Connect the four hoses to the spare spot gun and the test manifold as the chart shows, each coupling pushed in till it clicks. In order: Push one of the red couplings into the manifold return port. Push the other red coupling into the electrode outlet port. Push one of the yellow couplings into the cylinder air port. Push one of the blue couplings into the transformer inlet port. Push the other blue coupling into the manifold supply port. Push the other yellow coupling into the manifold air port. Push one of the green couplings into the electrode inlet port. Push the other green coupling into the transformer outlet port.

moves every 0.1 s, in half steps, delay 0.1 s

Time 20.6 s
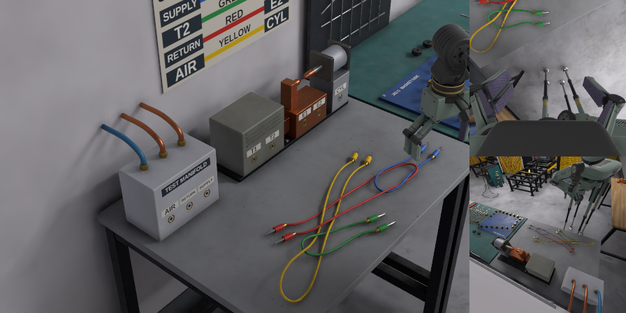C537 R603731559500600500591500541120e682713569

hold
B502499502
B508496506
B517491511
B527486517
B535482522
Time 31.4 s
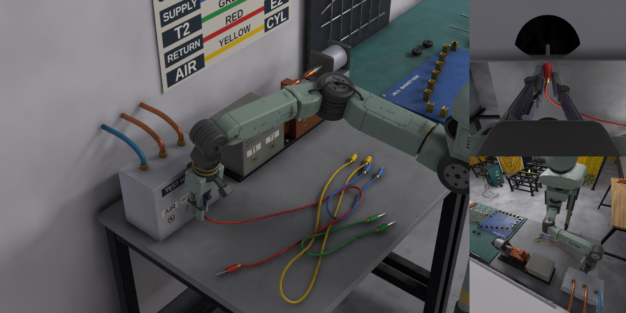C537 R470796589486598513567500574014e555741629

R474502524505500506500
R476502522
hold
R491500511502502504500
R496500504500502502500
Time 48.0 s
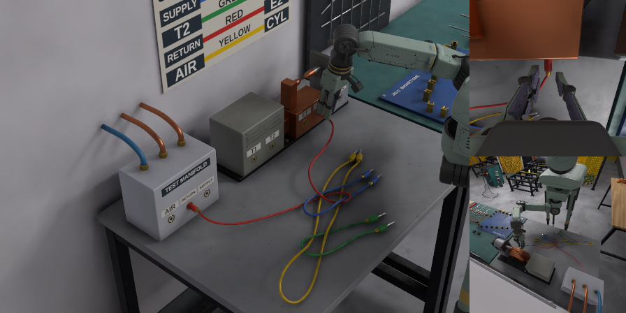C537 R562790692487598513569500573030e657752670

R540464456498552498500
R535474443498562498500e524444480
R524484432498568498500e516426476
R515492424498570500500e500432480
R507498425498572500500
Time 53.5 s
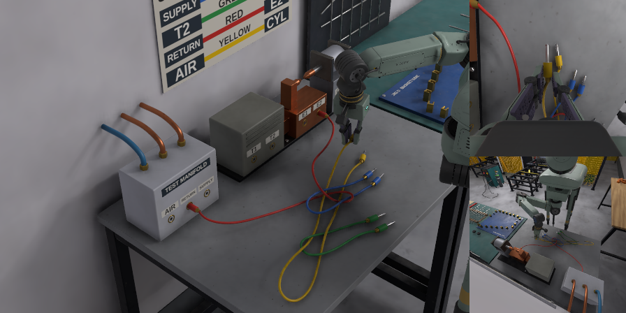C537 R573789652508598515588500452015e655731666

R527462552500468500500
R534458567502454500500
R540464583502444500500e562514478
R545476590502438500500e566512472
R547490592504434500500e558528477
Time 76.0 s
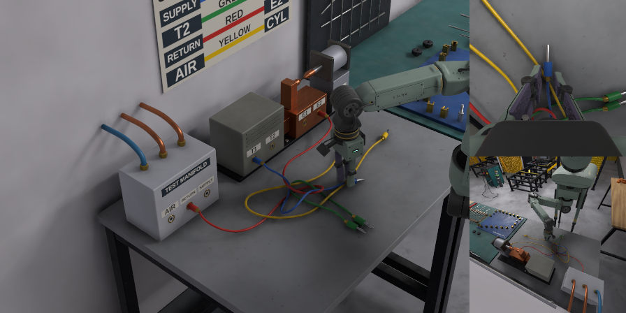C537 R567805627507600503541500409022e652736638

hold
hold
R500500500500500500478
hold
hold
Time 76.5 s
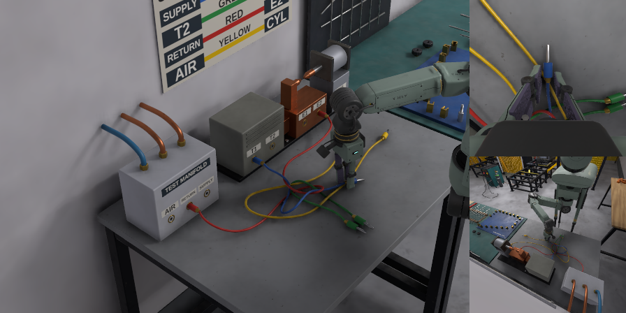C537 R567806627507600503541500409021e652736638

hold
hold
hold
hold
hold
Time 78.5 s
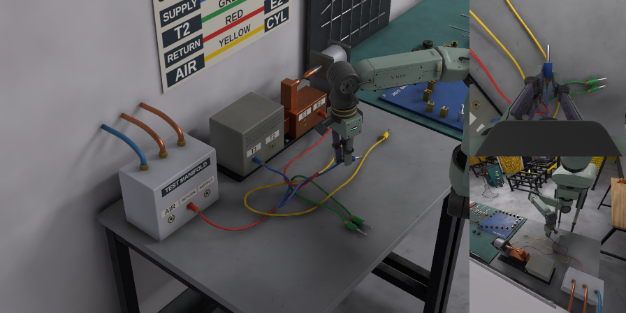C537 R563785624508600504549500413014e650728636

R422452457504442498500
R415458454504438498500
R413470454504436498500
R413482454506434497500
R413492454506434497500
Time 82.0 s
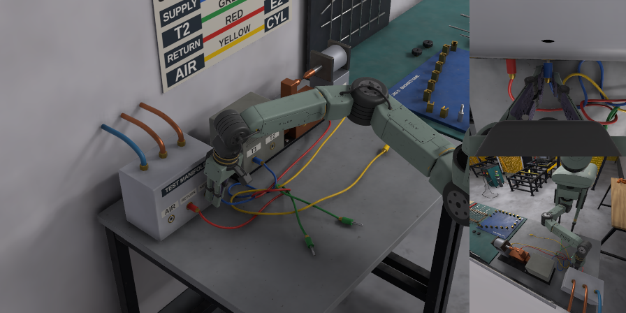C537 R479796602480596517565500576014e575743626

R487500509502502504500
R492500505502502504500
R496498502500502502500
R500498500498500502500
R500498498498500500500
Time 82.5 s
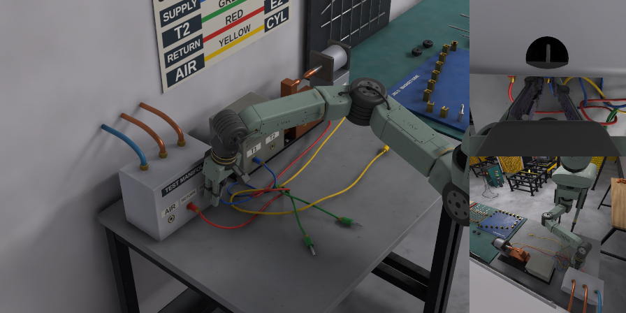C537 R478796603480596518565500576014e575743625

hold
hold
R500500498498502502515
hold
hold
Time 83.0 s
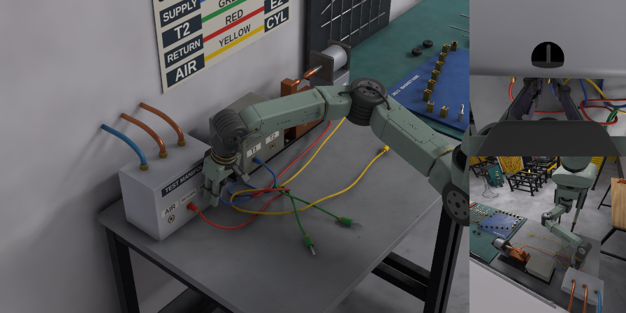C537 R478796603480596517565501576020e575743625

hold
R504496502
R508478495
R513454489
R526426476
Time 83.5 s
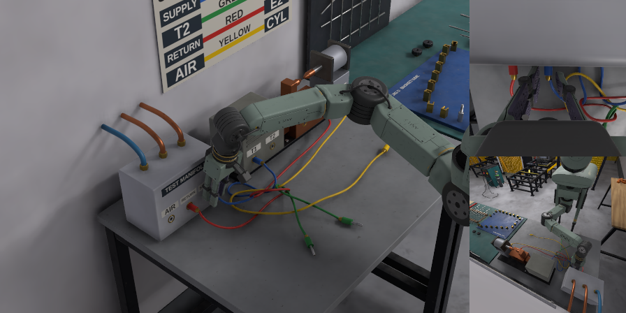C537 R480792602479596517566501575029e576741626

R539412470
R560422480500510498500e533460507
R580438501500520496500
R595464523498528496500
R600482541498532498500
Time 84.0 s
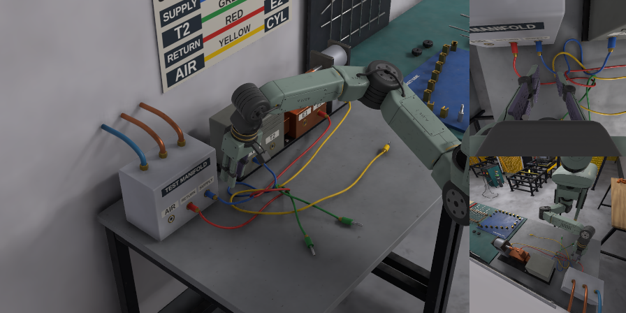C537 R494775599482597519572500569029e583732627

R603494553498534496500
R604498557496536496500
R602504557496538496500
R604506561496540496500
R602508561498540496500
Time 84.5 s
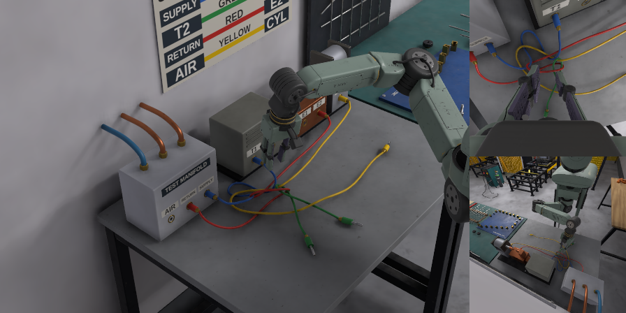C537 R520774612489597521590501544029e606729636

R602508561498542498500
R602510563496542498500
R600510563496542498500
R598512561496542498500
R598512561496540498500
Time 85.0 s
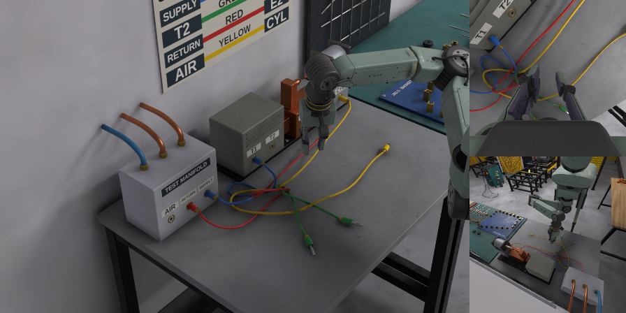C537 R546776628497598520600502509029e632730639

R600512561496540498500
R600512561496540498500
R600514561498538498500
R596514559498536498500
R598516559498534500500
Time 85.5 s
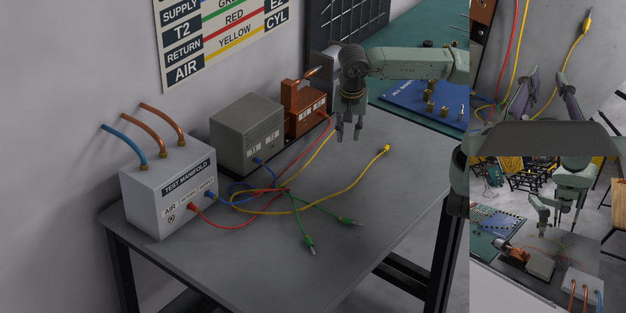C537 R571779644504598517597501474029e656734636

R596520559498532500500
R592530556498528500500e571500459
R587540552498524498500e563496460
R564544536500514498500
R536544519
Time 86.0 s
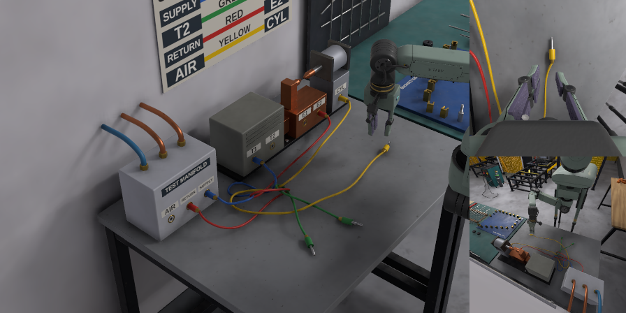C537 R595787659507599513587500450029e676736627

R515530507
R504512502
hold
hold
R500514502498496502500
R500528504496494502500
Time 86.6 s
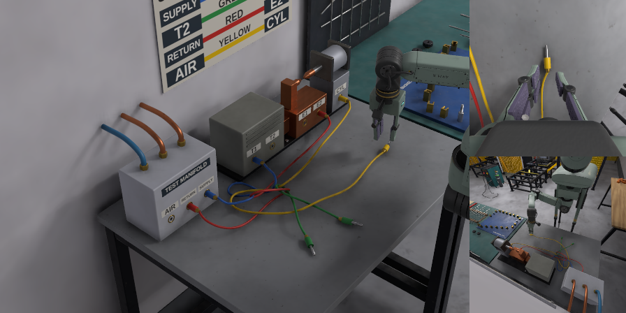C537 R598792661508599514587500450029e679739626

R503546506494492503500
R503556506494490503500
R500552502
R500540500
R500522500
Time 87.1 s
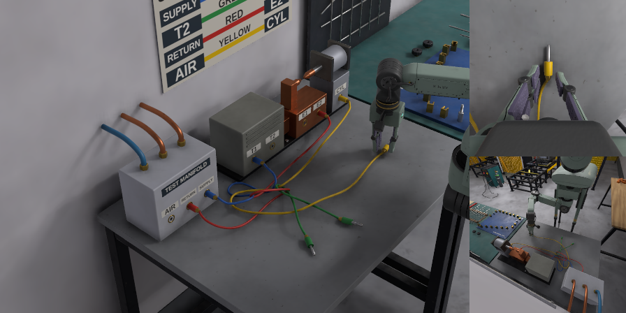C537 R598804662505599510590500456029e681747627

R500512500
hold
hold
hold
R500500500500500500470
hold
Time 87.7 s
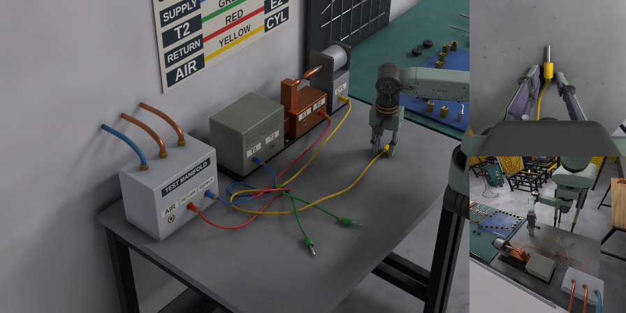C537 R598807662505599510590500456029e681748627

hold
hold
hold
hold
hold
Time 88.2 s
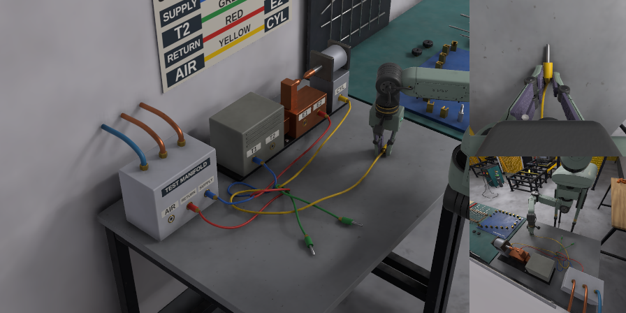C537 R598807662505599510590500456015e681748627

hold
R500494500
R500486500
R500468500
R500446500
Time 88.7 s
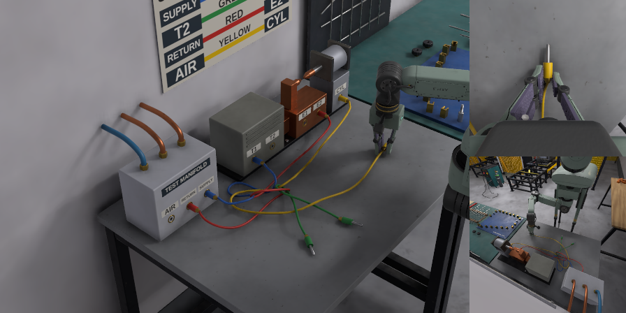C537 R598805662505599510590500456014e681747627

R502432500
R502428500
R500444500
R500472500
hold
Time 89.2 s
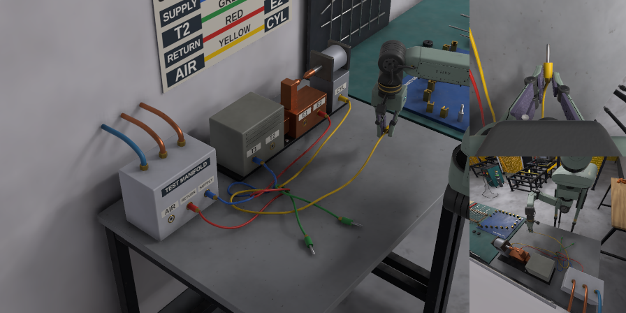C537 R598789662505599510590500456014e680740625

R500500502
hold
R491494493500498500500
R474486480500494500500
R454474464502488500500
R435462450502482500500
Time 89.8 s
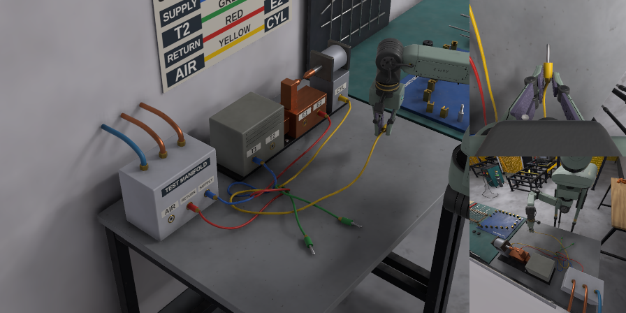C537 R595787659505599511591500458014e679739626

R424456441502480500500
R418454435502478500500
R417460433502476500500
R415464434500474500500
R414470434502474500500
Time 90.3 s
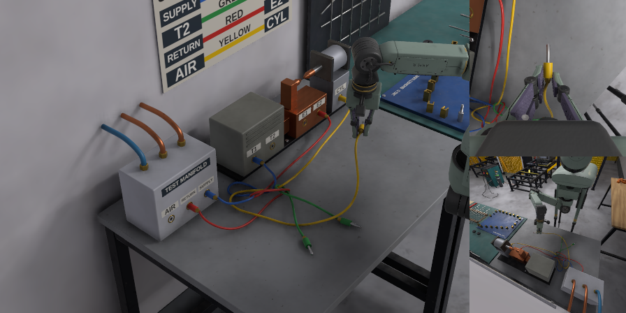C537 R575776643503599514597500477014e665731631

R413476432502474500500
R413482430502472500500
R411486432502470500500
R411492432502470502500
R413494432502472502500
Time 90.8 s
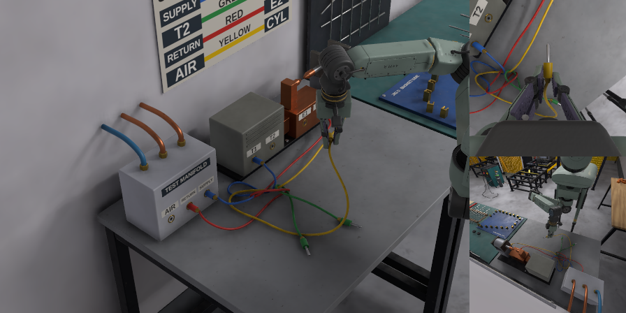C537 R553771625500599517600499502014e642724636

R411496430504470502500e396512510
R409498430504470502500e390520508
R409502428502470502500
R409504428502470502500
R411506430502470504500
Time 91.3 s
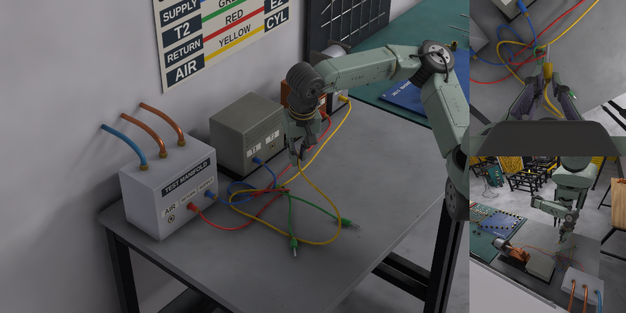C537 R530770606495598519596499528014e615725636

R411510432502470504500
R411514432502472504500
R411518430502472504500
R411526430502472504500
R415532434502474504500
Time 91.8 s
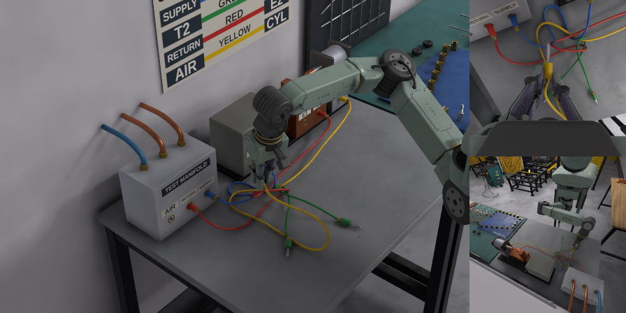C537 R507774588489598519586500552014e590725628

R418538435502474504500
R420546437502474504500
R420554441502476504500
R418560443500478504500
R416558458500482504500
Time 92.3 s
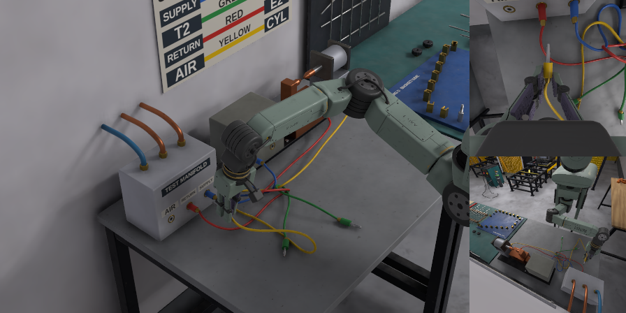C537 R486785571483597518572499570014e569731616

R414554480500488504500
R420546503500492504500
R436532524
R461516530
R484504520
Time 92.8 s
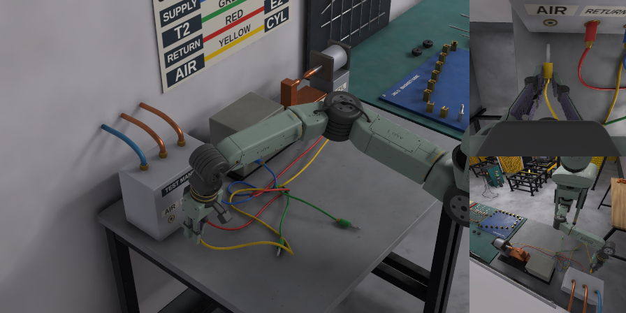C537 R467797569481597517565500576014e557740606

hold
hold
R500500502
hold
hold
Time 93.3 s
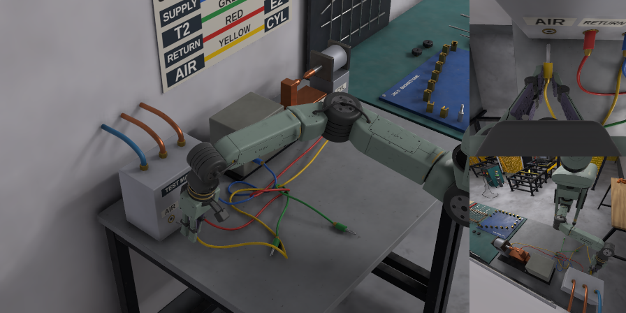C537 R466797570480596517566501576014e556741606

R491502509
R483502516500500498500
R483502516
R487500511
R489500509
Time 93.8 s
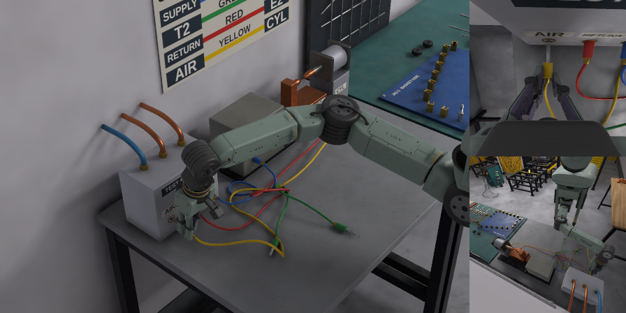C537 R463797573481597517566500575014e555742604

R489500511
R485500513
R480502520502500502500
R478502520
R474502524502500504500
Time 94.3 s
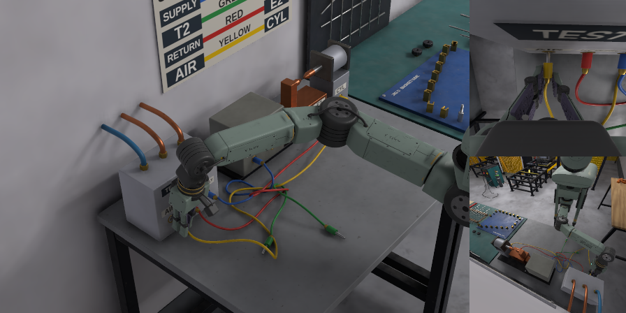C537 R459797576481597517566499576014e553743602

R476502522503500506500
R474502524
hold
hold
R493502507502500502500
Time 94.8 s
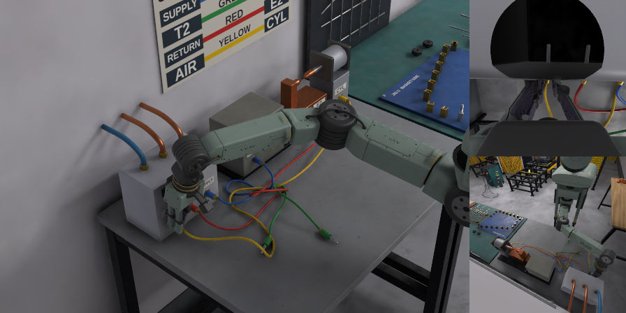C537 R457797579480596517565500576014e553743601

R496502504500500502500
R498500502500500500500
R500500500
hold
hold
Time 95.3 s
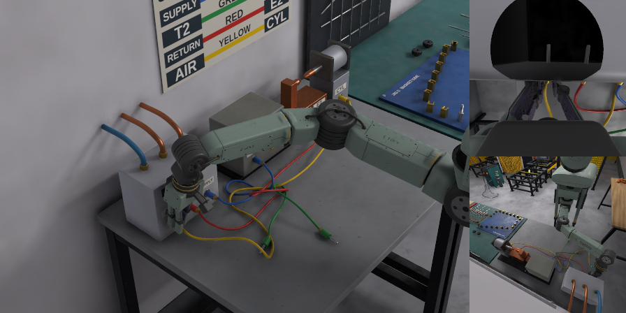C537 R457797579481597517565499576014e553743601

hold
R500500500498500500515
hold
hold
hold
hold
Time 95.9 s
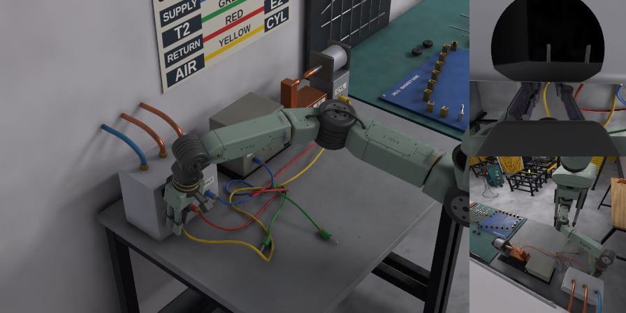C537 R457797579480597517565500576028e553743601

hold
R502498500
R506480495
R513460489500502500500
R524446478500506500500
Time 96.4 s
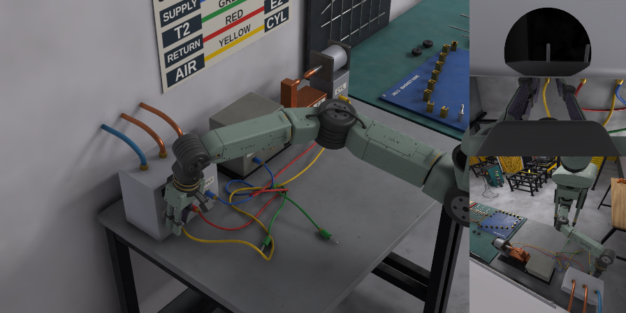C537 R457796578481597517565500576029e553742602

R533446469500512500500
R539458470500526498500
R544472476500542498500
R551482485500556498500
R562488492498564498500
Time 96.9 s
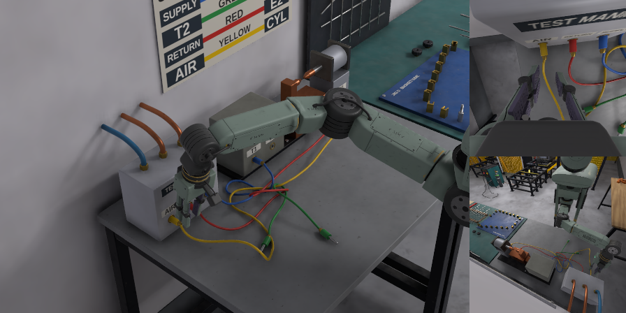C537 R466784572484597520578500563029e556735601

R564492500498568498500
R562494502498568498500
R561496504498570498500
R559496507498570498500
R559498507498570498500
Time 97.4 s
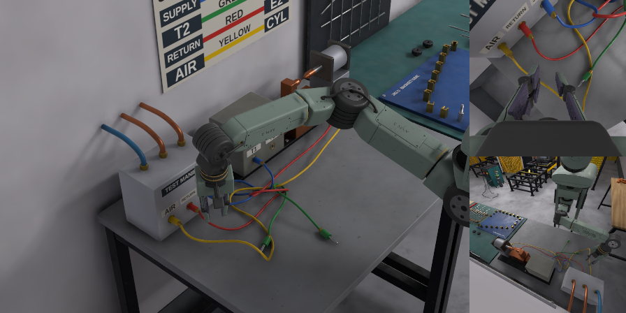C537 R482782572497597524600501508029e560730605

R557500505498570498500
R555500505498570500500
R555498507498572500500
R555498507496570500500
R553500507496570500500
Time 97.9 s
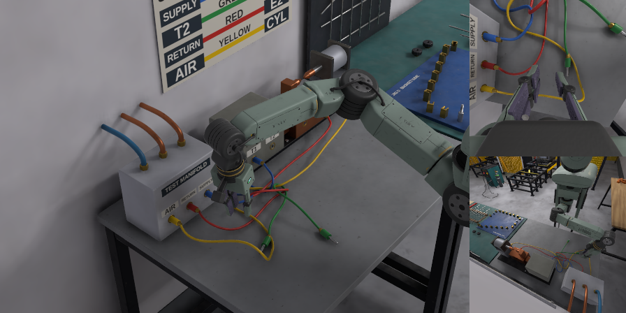C537 R496782573511597520586501448029e566727610

R553500507498570500500
R551500507500568500500
R551500507498568500500e543492530
R553500507498570500500e544512540
R553500507498570500500e546512540
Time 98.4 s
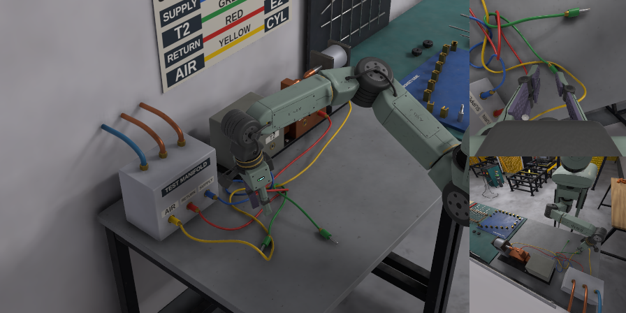C537 R512782576519598507533500406029e578725620

R553502507500570500500e552502537
R555502509500568500500e556510539
R557502509500570502500e560514541
R559506509500570502500e562526542
R559506507500568500500e568514536
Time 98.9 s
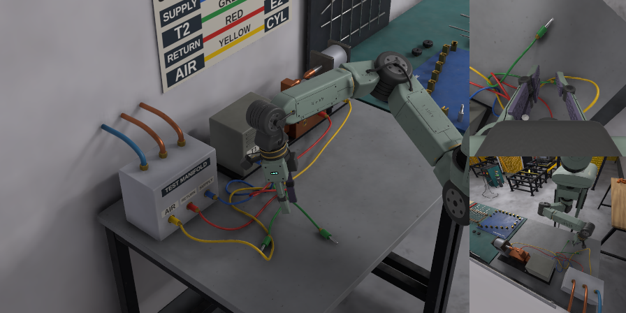C537 R525782578518598496477500403029e590727629

R563510508500568500500e575506531
R559510509500564500500e571516530
R553516507500556500500e563522526
R543524506500544500500e552516517
R532532503500524500500
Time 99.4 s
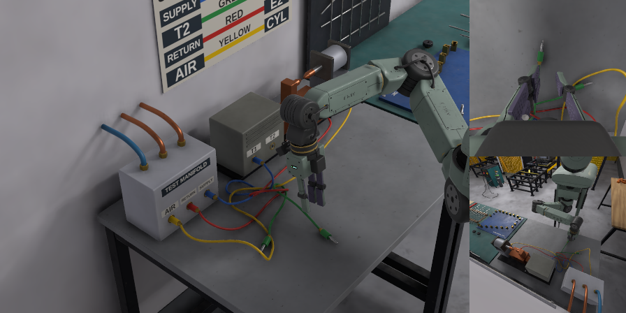C537 R540785580512599487428500431029e608731637

R526536502500508498500
R516526501500502498500
hold
hold
hold
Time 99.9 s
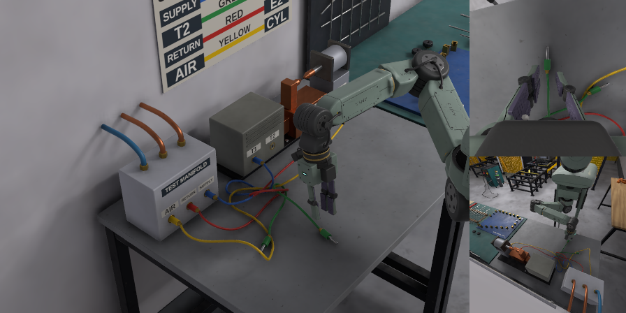C537 R545791580511599486420500440029e614733639

R500514500
R502532500
R502550500500502500500
R502558502
R500552502
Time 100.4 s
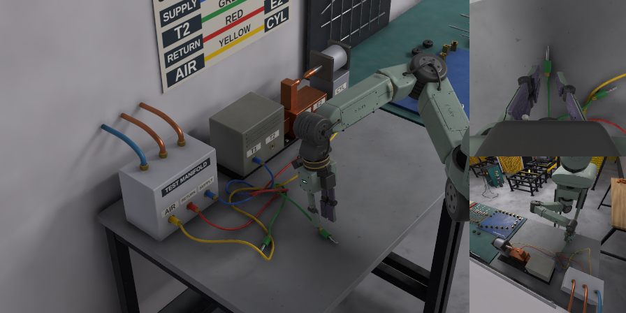C537 R546799580511598486420500440029e614735640

R500542500
R500524498
R502512500
hold
hold
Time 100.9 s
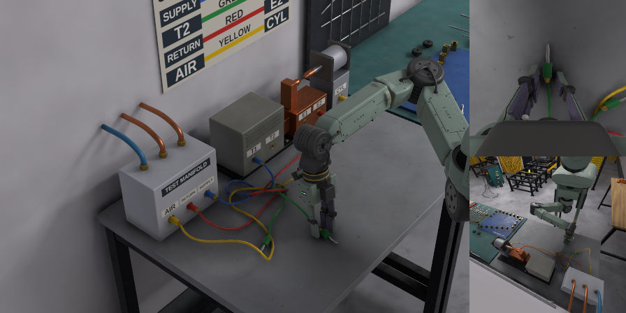C537 R546806580511598486420500440029e613739641

R500500500500502500471
hold
hold
hold
hold
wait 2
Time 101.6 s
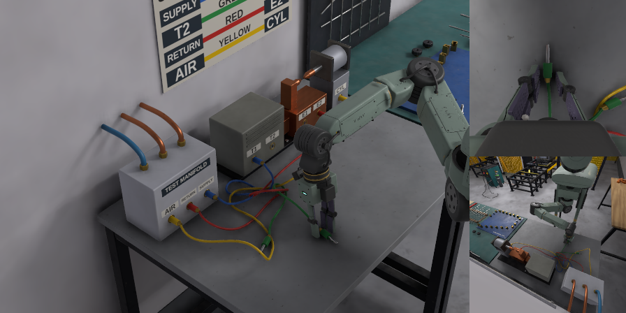C537 R546806580510598486419500441028e613739641

hold
hold
hold
hold
hold
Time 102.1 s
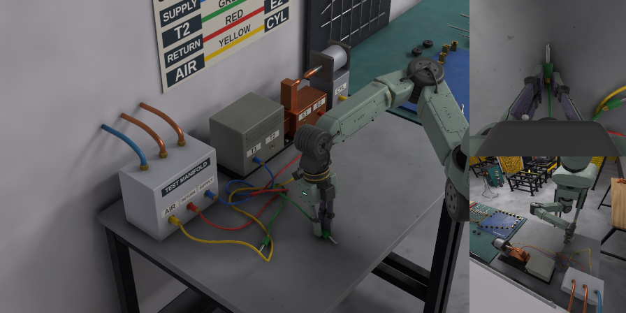C537 R546806580510598486419500441015e613739641

hold
R500492500
R500478500
R500456500
R500438500
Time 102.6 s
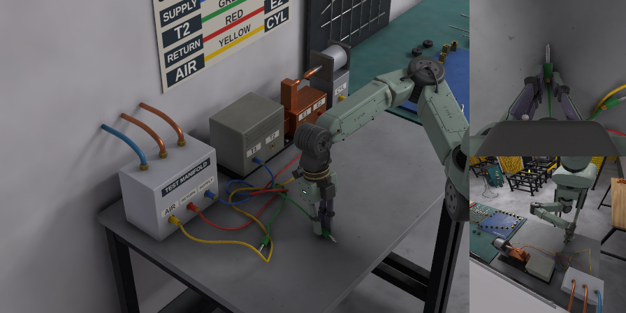C537 R546804580510599486419500441014e613738641

R500430500
R500432500500498500500
R500456500
hold
hold
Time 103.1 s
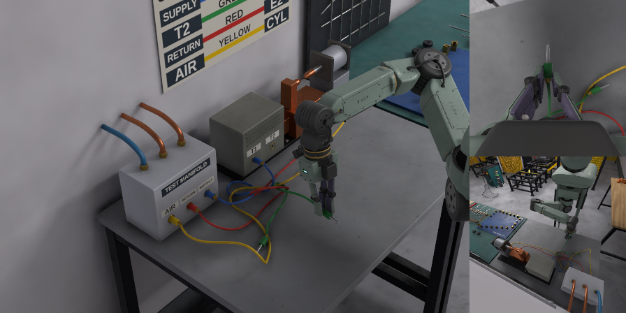C537 R546789580510599487420500440014e615731639

hold
hold
R515500515500486500500e513516507
R531498531500470500500
R544496546500452500500
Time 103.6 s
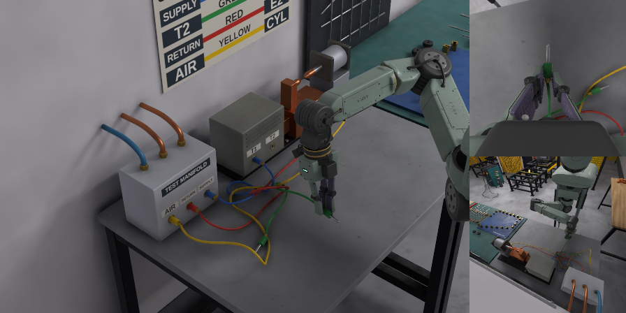C537 R547789581511599487422500437014e616732639

R549496554500440500500
R552498559500432500500
R550498562500430498500e553506503
R546498560502428498500e556476493
R540498561502426498500e553474491
